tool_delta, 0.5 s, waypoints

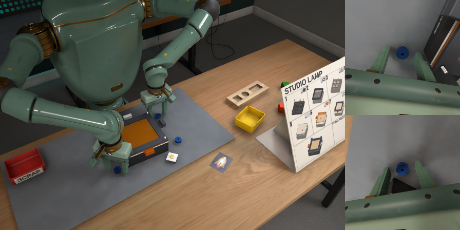R -188 800 590, 0 100 1, -97 0 25, 50. L -64 799 852, 0 100 0, -86 0 -50, 50. Base. Camera 828, 0 69 73, 100 1 0

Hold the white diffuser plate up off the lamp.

R501500419499501502500 L497516423500500501500
